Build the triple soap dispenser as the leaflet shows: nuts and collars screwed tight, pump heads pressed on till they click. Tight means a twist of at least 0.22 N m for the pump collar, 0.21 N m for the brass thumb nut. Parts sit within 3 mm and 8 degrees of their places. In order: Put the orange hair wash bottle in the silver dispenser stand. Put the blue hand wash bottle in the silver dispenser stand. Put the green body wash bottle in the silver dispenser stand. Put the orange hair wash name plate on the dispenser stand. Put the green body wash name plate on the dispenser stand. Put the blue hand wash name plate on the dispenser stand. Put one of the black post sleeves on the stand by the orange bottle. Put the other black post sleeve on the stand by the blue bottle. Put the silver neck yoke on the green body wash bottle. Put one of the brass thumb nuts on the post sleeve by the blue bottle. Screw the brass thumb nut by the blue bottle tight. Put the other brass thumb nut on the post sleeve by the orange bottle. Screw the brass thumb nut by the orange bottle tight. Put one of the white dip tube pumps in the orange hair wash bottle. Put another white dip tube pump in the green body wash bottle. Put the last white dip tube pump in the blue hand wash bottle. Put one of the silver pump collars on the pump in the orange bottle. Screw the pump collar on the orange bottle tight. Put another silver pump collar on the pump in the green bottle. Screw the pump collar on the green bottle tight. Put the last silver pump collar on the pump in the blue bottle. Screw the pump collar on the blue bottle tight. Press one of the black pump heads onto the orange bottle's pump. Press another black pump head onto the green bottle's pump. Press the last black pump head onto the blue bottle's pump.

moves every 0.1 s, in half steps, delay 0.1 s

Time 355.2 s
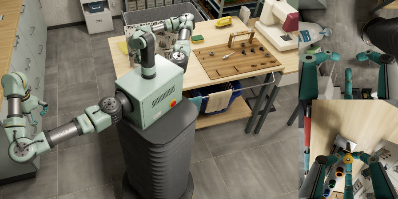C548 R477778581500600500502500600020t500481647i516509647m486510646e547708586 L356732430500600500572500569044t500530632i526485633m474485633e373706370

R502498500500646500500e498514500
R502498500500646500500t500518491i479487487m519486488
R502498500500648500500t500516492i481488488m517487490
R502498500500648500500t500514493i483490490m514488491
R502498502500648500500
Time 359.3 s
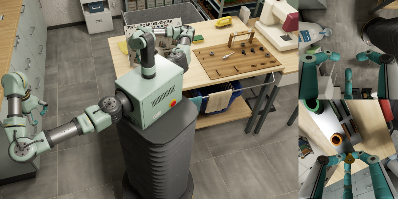C548 R477778581499600501421500439017t500486645i517508646m485506646e548726585 L356732431500600500572500569044t500530632i526485633m474485633e373706370

Ri473488484m525494486
R501498494498502500500
R501498494498514500500e496494502
R501498494500526500500
R503500494500538500500
R503500492500540500500i470489483
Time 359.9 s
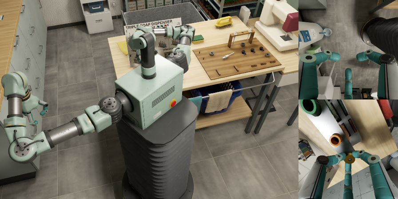C548 R477778581499600500416500445016t500486645i517507646m487509645e548725585 L356732431500600500572500569044t500530632i526485633m474485633e373706370

R501500494500532500500
Rt501514493i471492483m523490486
hold
Rt501514493i470494483m523487486
hold
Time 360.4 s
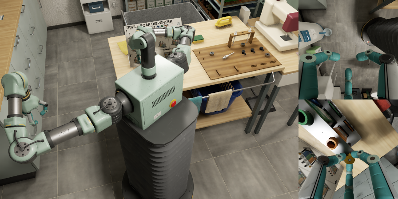C548 R477778581500600501408500460019t500485645i518506646m486512646e548726585 L356732430500600500572500569044t500530632i526485633m474485633e373706370

R499500496
R499500496498502500500t501514493i469495483m524486485
R499500496498516500500
R499500496498532500500
R499500496500544500500t501514493i468497483m524485485
R500500498500548500500
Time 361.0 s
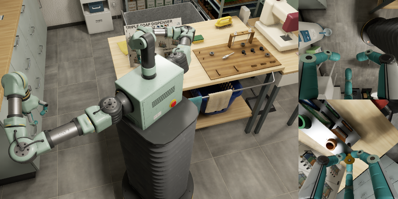C548 R478778581500600500405500469020t500485646i518505646m486513646e548727585 L356732430500600500572500569044t500530632i526485633m474485633e373706370

R498500498500538500500t501513493i467499482m522482485
R498500498
Rt501513493i466502482m520479485
Rt501513493m520478485
Rt501513493m520477485
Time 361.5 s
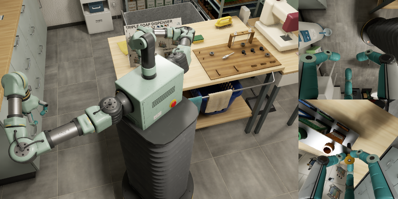C548 R478778581500600500401500488020t500485646i518503646m486515646e547728584 L356732430500600500572500569044t500530632i526485633m474485633e373706370

Rt501513493
R498500500500502500500t501514493m520477485
R500500500500508500500t501514493i467503483m520476484
R500500500500516500500t502514492m519476484
Rt502514492
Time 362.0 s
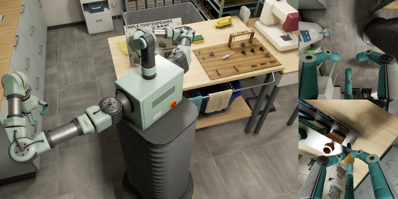C548 R477778580500600500401500490020t500485646i518504646m486514646e547728584 L356732430500600500572500569044t500530632i526485633m474485633e373706370

Rt502514492m519476484
Rt502514493m519475484
Rt502515493
Rt502515493m519474484
Rt502515493
Rt501511495i474500488m518482488
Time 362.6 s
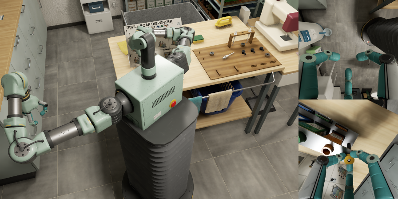C548 R477778580500600500400500494020t500485646i518503646m485513646e547728584 L356732430500600500572500569044t500530632i526485633m474485633e373706370

Rt500504498i492499497m505493497
Rt500499500i501500500m500501500
Rt500498500i501502500m498501500
Rt500497500i502503500m497501500
Rt500492500i505506500m493502500
Rt500490500i505509500m491501500
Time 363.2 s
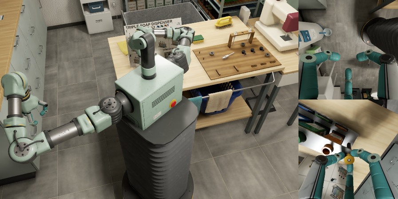C548 R477778581500600500400500495026t500481646i521504646m483515646e547728584 L356732430500600500572500569044t500530632i526485633m474485633e373706370

Rt500491500i505509500m491501500
Ri503507501m494500501
hold
Rt500499500m499499500
Ri500501500
hold
Rt500499501
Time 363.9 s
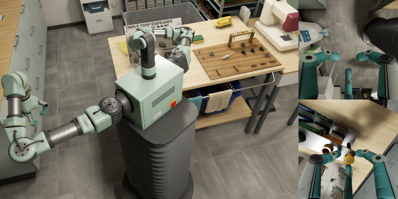C548 R477778581500600500400500495043t500470646i526515647m474515646e547729584 L356732430500600500572500569044t500530632i526485633m474485633e373706370

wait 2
R502482498
R502464500
R500450500
R502448500
R502462500
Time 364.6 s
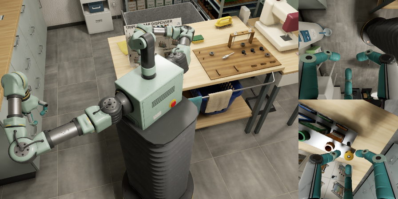C548 R477773581500600500400500495044t500470647i526515647m474515646e547727585 L356732430500600500572500569044t500530632i526485633m474485633e373706370

hold
hold
hold
hold
B499499500
B494493500
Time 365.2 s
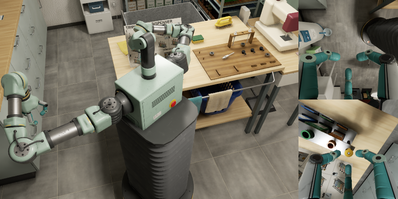C548 R477770581500600500400500495044t500470647i526515647m474515646e546724585 L356732430500600500572500569044t500530632i526485633m474485633e373706370

B485483500
B475472499
B468463499
B464458499
B463457499
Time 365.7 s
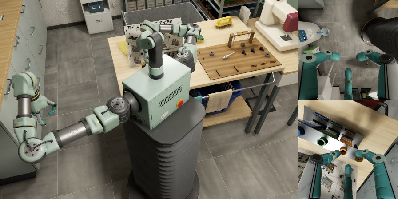C548 R491770581500600500400500495044t500470647i526515647m474515646e562724586 L369733431500600500572500569044t500530632i526485633m474485633e387706371

B467462499
B475471500
B485483500
hold
hold
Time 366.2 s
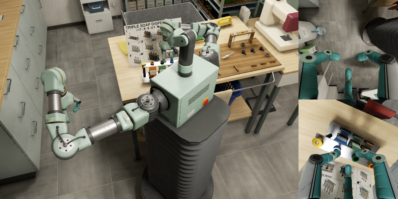C548 R517770583499600500400499495044t500470647i526515647m474515646e584724587 L395731433499600500573501569044t500530632i526485633m474485633e410706373

hold
hold
hold
hold
hold
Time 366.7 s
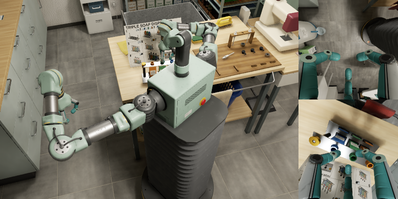C548 R514770583500600500400500495044t500470647i526515647m474515646e584724587 L393732433500600500573500569044t500530632i526485633m474485633e410706372

hold
hold
hold
hold
hold
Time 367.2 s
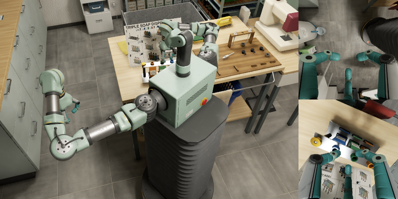C548 R515770583500600500400500495044t500470647i526515647m474515646e584724587 L393732433500600500573500569044t500530632i526485633m474485633e410706373

hold
R528496511500506500500
R553496523500514500500
R590496539500522500500
R615498546500528500500
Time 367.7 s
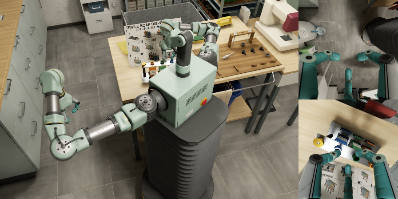C548 R518770584500600500400500498044t500470647i526515647m474515646e587724586 L393732433500600500573500569044t500530632i526485633m474485633e410706373

R634498551500532500500
R642502552500534500500
R643510558500536500500
R639520561500536500500
R637528559500536500500
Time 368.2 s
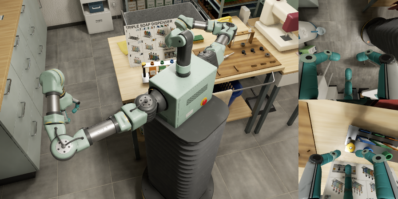C548 R542770594500600500402500519044t500470647i526515647m474515646e610719577 L394732433500600500573500569044t500530632i526485633m474485633e410706373

R634532557502534500500
R632536554502534500500
R632540554502534500500
R632540554500534500500
R634538553500534500500
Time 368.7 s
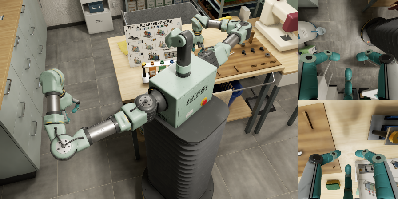C548 R568777606500600500409500541044t500470647i526515647m474515646e626711566 L394732433500600500573500569044t500530632i526485633m474485633e410706373

R636540555502534500500
R638544555502534500500
R634548555502534500500
R632548554502534500500
R630544552502534500500
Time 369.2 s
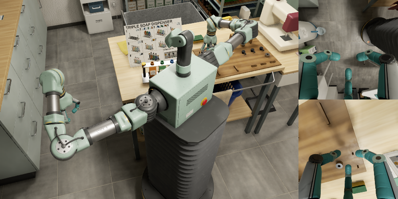C548 R594786617499600500421500561044t500470647i526515647m474515646e632706560 L394732433500600500573500569044t500530632i526485633m474485633e410706373

R627538550502532498500
R612530542502528498500
R591524533502522498500
R559514519
R531506508500508500500
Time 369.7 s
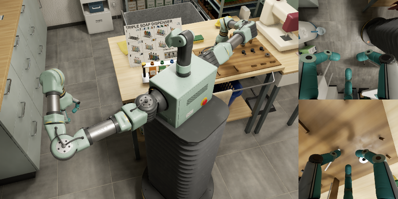C548 R617794626500600500435500576044t500470647i526515647m474515646e630709562 L394732433500600500573500569044t500530632i526485633m474485633e410706373

hold
hold
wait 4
R499496496
R498496496
hold
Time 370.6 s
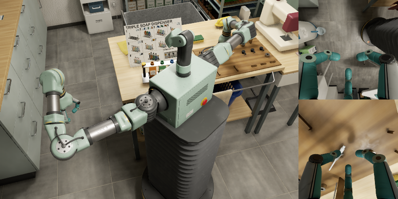C548 R621795628500600500438500578044t500470647i526515647m474515646e630710563 L394732433500600500573500569044t500530632i526485633m474485633e410706373

hold
hold
Rt500498500i494497501m506497501
Ri495497501m505497501
Ri495497501m505497501
Ri495497501m505497501
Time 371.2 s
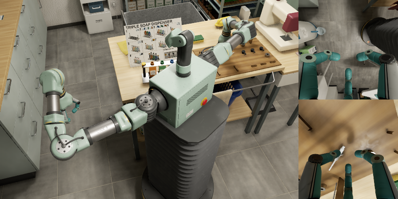C548 R621795627500600500438500578040t500469647i523513647m477513647e630710563 L394732433500600500573500569044t500530632i526485633m474485633e410706373

Ri495497501m505497501
Ri495497501m505497501
Ri494497500m505497500
Ri493496499m506496499
Ri492496499m507496499
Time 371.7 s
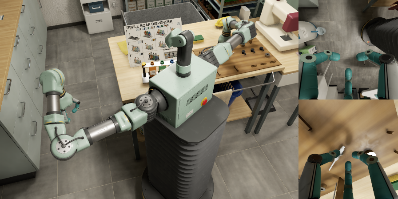C548 R621795627500600500438500578030t500468647i516509649m484509649e630710563 L394732433500600500573500569044t500530632i526485633m474485633e410706373

Ri493496498m507496498
hold
hold
R503506494500492500500
R505514489500486500500m501499500
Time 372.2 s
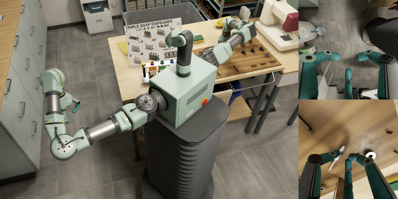C548 R621795627500600500438500578018t500468647i508504647m492505647e630710563 L394732433500600500573500569044t500530632i526485633m474485633e410706373

R506524487500480500500
R504532487502480500500
R503536492
R501538494
R502526498
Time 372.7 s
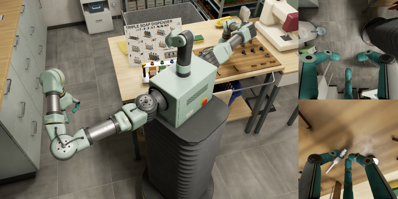C548 R621800626500600500430500571017t500468647i508504647m492504647e630710563 L394732433500600500573500569044t500530632i526485633m474485633e410706373

R502514498500498500500
hold
hold
hold
hold
Rt500503501
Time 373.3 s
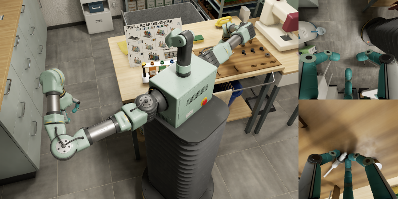C548 R622804626500600500429500570017t500468647i508504647m492504647e629712564 L394732433500600500573500569044t500530632i526485633m474485633e410706373

hold
Rt500504501
Rt500505500
Rt500506500
Rt500506499
Rt500506499
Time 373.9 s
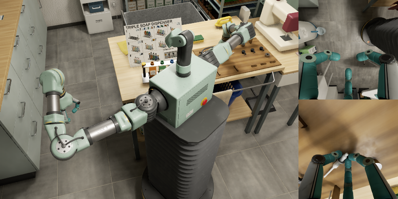C548 R622804626500600500429500570013t500474648i508504647m492504647e629712564 L394732433500600500573500569044t500530632i526485633m474485633e410706373

hold
Rt500503499
Rt500505499i499499500
Rt500506498i498499499m501500499
Rt500507498i497498499m502499499
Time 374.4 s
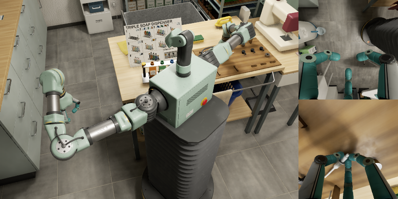C548 R622804626500600500429500570010t500479647i508505647m492504647e629712564 L394732433500600500573500569044t500530632i526485633m474485633e410706373

Rt500507497i497497498
Ri497496498m503497499
R500494498t500505497i497494497m503495498
R499478496
R499460496
